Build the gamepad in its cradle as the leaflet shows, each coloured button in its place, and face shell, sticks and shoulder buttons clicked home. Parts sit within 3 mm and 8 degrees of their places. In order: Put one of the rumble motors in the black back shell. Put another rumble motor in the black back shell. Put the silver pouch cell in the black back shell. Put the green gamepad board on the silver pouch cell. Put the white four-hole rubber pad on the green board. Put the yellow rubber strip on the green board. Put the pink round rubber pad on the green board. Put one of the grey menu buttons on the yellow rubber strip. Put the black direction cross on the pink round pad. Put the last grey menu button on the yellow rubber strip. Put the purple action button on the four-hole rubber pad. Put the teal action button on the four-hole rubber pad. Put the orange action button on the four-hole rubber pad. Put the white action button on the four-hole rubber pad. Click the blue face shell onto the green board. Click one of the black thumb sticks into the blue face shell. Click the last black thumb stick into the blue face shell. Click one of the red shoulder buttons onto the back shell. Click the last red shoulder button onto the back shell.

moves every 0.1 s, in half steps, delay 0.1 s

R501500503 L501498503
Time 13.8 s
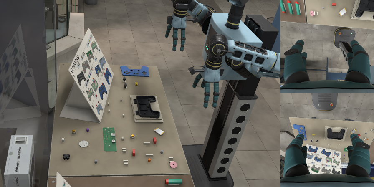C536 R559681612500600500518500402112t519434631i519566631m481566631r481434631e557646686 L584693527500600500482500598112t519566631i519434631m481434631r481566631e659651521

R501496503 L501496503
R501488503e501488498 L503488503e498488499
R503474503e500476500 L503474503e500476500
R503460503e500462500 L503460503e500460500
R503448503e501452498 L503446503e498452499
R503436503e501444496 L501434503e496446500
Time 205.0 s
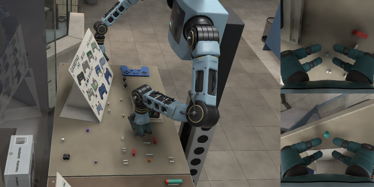C536 R466762671494597476597501478022t519481609i519519609m481519609r481481609e521656705 L527764542506600504544500410024t519520609i519480609m481480609r481520609e574686486

L507510505498480500500t500499500i500501500m500501500r500499500
L506510505500484502500t500498499i500503499m500503499r500497499
L506512503500490502500t500499500i500501500m500501500r500499500
L504516500i500502499m500502499r500498499
L502516500500498500500i500501500m500501500r500499500
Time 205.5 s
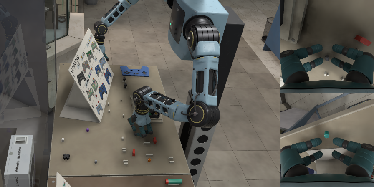C536 R466762671494597476597501478022t519481609i519519609m481519609r481481609e521656705 L528766543506600504553500415019t519518608i519482608m481483608r481518608e575688488

L502514500t500499499i500502499m500502499r500498499
L502510500t500499500i500501500m500501500r500499500
L502506498i500502500m500501500r500498500
L502504498t500500501i500499501m500499501r500501501
Lt500496501i500504501m500504501r500496501
Li500504501
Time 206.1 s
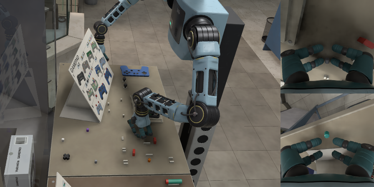C536 R467762671494597476597501478022t519481609i519519609m481519609r481481609e521656705 L528768543505600504554500416016t519517608i519484608m481484608r481516608e575688489

Lt500495500
Lt500495500i500505500m500504501r500496501
Lt500495500i500505500m500504501r500496501
Lt500495500i500505500m500504501r500496501
Lt500495500i500505500m500499501r500501501
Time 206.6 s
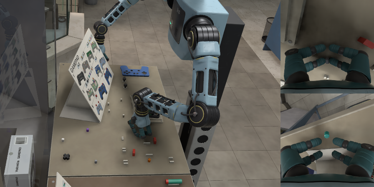C536 R467762671494597476597501478022t519481609i519519609m481519609r481481609e521656705 L528768543505600503554500416004t519510609i519490609m481489608r481512608e575688489

L502504498t500500499i500501499m500501500r500499500
Lt500500499i500501498m500502499r500498499
L502498498
L502494498i500501499
L502492498502498496500
L502492498505498493500
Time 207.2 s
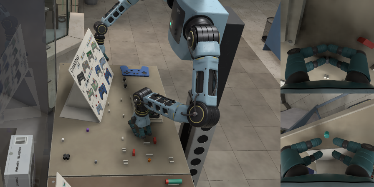C536 R466762671494597476597501478022t519481609i519519609m481519609r481481609e521656705 L528768543506600504554500416000t519507608i519493608m481489608r481511608e575688488

L500492500510498487500
L500492500514496479500
L498492500519494472500
L496490500524494466500
L496490500526492463500
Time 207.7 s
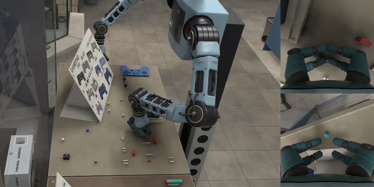C536 R466762671494597476597501478022t519481609i519519609m481519609r481481609e521656705 L528766543516598511556500417000t519507608i519493608m481489609r481511609e573688488

L494490499529492461500m500502499r500498499
L494490499529492461500t500499500
L494488499529492461500
L494490499528492463500i500502500r500499500
L494490499530492463500i500502499m500501500
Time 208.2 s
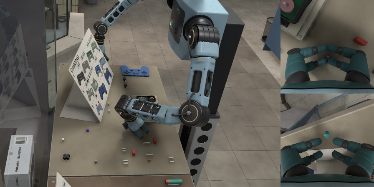C536 R466762671494597476597501478022t519481609i519519609m481519609r481481609e521656705 L527764543542585532561500420000t519507609i519493608m481492608r481509608e566690491

L492492499530492463500t500499499i500502499
L492492499530492463500
L492492497530492463500r500499500
L492492497530492465500
L492494497532492465500
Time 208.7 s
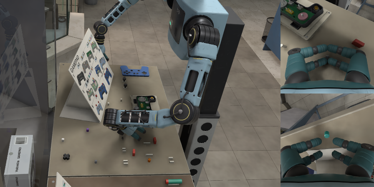C536 R466762671494597476597501478022t519481609i519519609m481519609r481481609e521656705 L526762544560562551565500424000t519507608i519494608m481492608r481509608e558693497

L494494497532492465500
L494494497528494469500t500499500
L494496497525494475500
L496496498518496482500
L498498498512498487500i500502499
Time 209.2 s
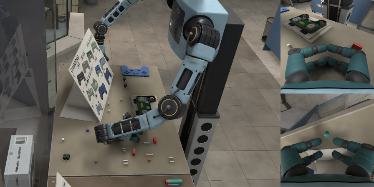C536 R466762671494597476597501478022t519481609i519519609m481519609r481481609e521656705 L524760543567537564569500427000t519507609i519493608m481492608r481509608e549695505

hold
L502502500502500496500
hold
hold
hold
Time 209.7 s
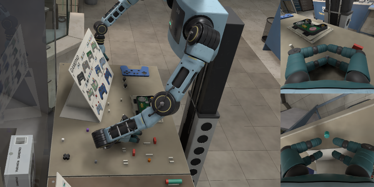C536 R466762671494597476597501478022t519481609i519519609m481519609r481481609e521656705 L524760543569529567570500428000t519507609i519494608m481492608r481509608e544694508

L502500498
hold
hold
hold
hold
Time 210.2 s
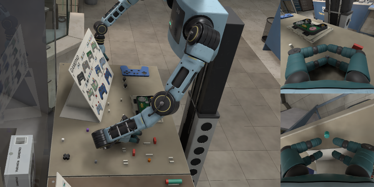C536 R466762671494597476597501478022t519481609i519519609m481519609r481481609e521656705 L524760543569529567570500428000t519507609i519494608m481492608r481509608e544694508

hold
hold
L500500498
L498502498
L498502496
L498502496
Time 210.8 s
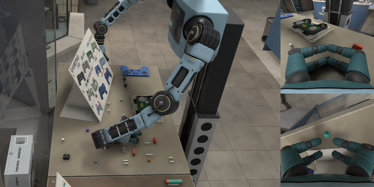C536 R466762671494597476597501478022t519481609i519519609m481519609r481481609e521656705 L523761543569529567570500428000t519507609i519494608m481492608r481509608e543694509

L499500494
L499500494
L499500494
hold
hold
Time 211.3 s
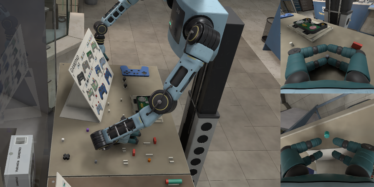C536 R466762671494597476597501478022t519481609i519519609m481519609r481481609e521656705 L523761542569529567570500428000t519507609i519494608m481492608r481509608e542693510

hold
Lt500498499m500501500
hold
hold
hold
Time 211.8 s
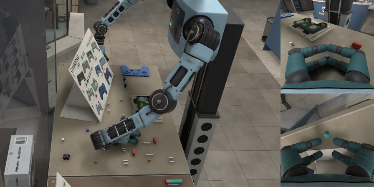C536 R466762671494597476597501478022t519481609i519519609m481519609r481481609e521656705 L522761542569529567570500428000t519506609i519494608m481493608r481508608e542693510

hold
hold
L502498500
Lt500502500i500499500m500498500r500502500
Lt500508501i500493501m500493501r500507501
Lt500511500i500489500m500489501r500510501
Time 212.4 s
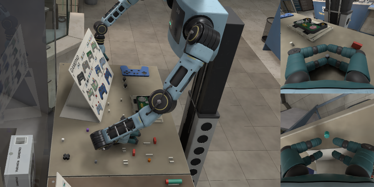C536 R466762671494597476597501478022t519481609i519519609m481519609r481481609e521656705 L522761542569529567570500428000t519508609i519493609m481492608r481509608e542693510

Lt500510500i500489500
Li500493500
hold
hold
L502498498
L500494498
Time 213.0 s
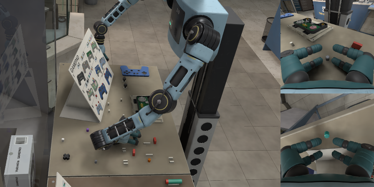C536 R466762671494597476597501478022t519481609i519519609m481519609r481481609e521656705 L522761542569529567570500428021t519519609i519482609m481482609r481518609e542693510

L500490496
L500484496
L500480496
L500480496
L502482498
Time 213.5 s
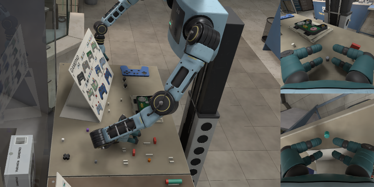C536 R466762671494597476597501478022t519481609i519519609m481519609r481481609e521656705 L522758542569529566570500428021t519519609i519482609m481482609r481518609e544694507

L502482498e508496483
L502482500e508494479
L502486500500500502500e506494481
L502492500498500504500e504494482
L502498498493500507500e509490477
